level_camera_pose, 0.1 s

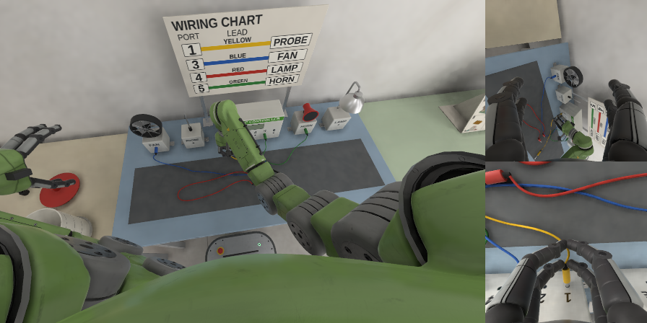R -62 726 423, 0 100 1, -99 0 -13, 0, tips 19 -4 147, 18 7 148, -18 8 147, -18 -11 147. L -487 427 232, 1 71 71, 4 -71 70, 126, tips 18 74 147, 18 -74 147, -18 -74 147, -18 74 147. Base. Head -9 63. Camera 775, 0 89 45, 100 0 0
R484682356500600501401500487000t500500500i500500500m500500500r500500500 L378607308501571571504429570126t500500500i500500500m500500500r500500500 B500500500 E500500

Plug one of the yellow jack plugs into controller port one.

R485682356t500529481i500460471m500461473r500540473
